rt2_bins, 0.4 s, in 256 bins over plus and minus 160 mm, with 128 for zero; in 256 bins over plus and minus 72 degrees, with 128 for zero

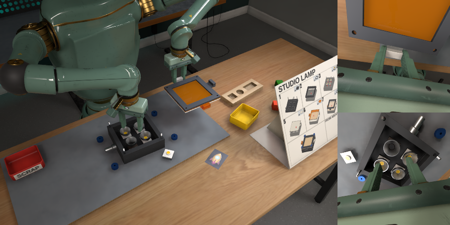R 489 -123 109, -1 -1 -100, -83 -55 1, 50. L 392 177 113, 0 0 -100, -17 -99 0, 31. Base. Camera 1107 -466 828, -56 46 -69, 64 77 -1

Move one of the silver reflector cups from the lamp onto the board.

0 135 117 97 129 128 128 139 128 128 128 128 128 128 206 128 128 128
